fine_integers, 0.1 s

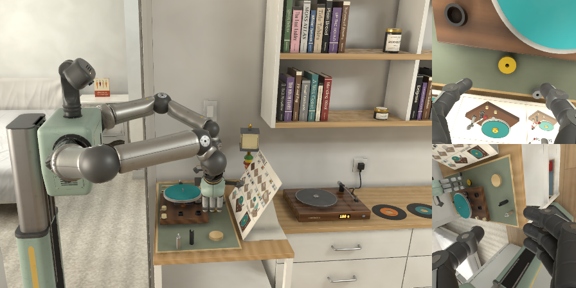R 540 -287 335, 7 61 -79, -9 -78 -61, 50, tips 0 -35 145, 23 33 147, 0 33 147, -23 33 146. L 615 236 111, 0 -4 -100, -3 100 -4, 88, tips 0 57 146, 23 -103 129, 0 -49 147, -23 -98 133. Base. Camera 367 -1552 954, 13 94 -32, 99 -14 2
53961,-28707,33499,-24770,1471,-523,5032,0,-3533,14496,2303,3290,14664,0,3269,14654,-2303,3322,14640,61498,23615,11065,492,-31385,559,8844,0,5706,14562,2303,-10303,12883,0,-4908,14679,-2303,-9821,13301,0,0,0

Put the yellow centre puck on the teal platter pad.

53909,-28629,33550,-24771,1468,-526,5016,0,-3496,14492,2303,3269,14621,0,3256,14658,-2303,3330,14633,61412,23766,7991,741,-31377,513,7098,0,4906,14462,2303,-10305,12904,0,-3708,14679,-2303,-10223,12897,-12,21,0
